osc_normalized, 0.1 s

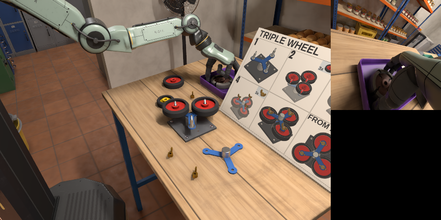R 812 64 866, 2 -1 -100, 90 -44 2, 91, tips 20 -2 149, 31 108 150, 8 109 150, -14 51 67. Camera 476 -818 1377, 8 82 -57, 98 -16 -9

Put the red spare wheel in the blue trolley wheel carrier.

[0.000, 0.000, 0.000, 0.000, 0.000, 0.000, -0.65, 0.001, 0.008, 0.000, 0.000, 0.012, 0.000, 0.000, 0.008, 0.000, 0.000, -0.004, 0.022]
